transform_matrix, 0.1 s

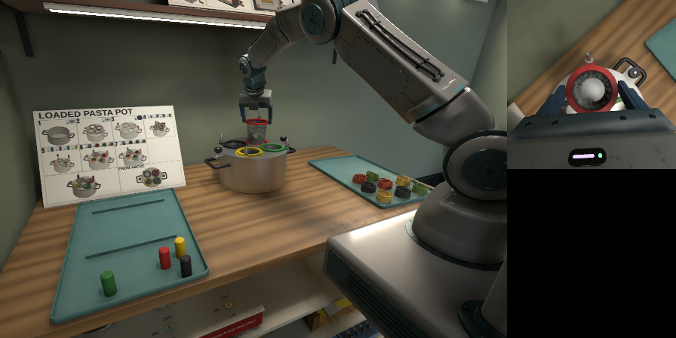R 751 73 1100, 37 -28 -88, -61 -79 0, 89. Base. Camera -141 531 1308, 83 -42 -38, -44 -90 2
matrix: 0.701 -0.607 0.375 0.751 -0.537 -0.795 -0.283 0.073 0.470 -0.003 -0.883 1.100; gripper: 0.089
base: 0.000 0.000 0.000

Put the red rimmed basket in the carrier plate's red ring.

matrix: 0.701 -0.606 0.375 0.751 -0.536 -0.795 -0.283 0.073 0.470 -0.002 -0.883 1.066; gripper: 0.079
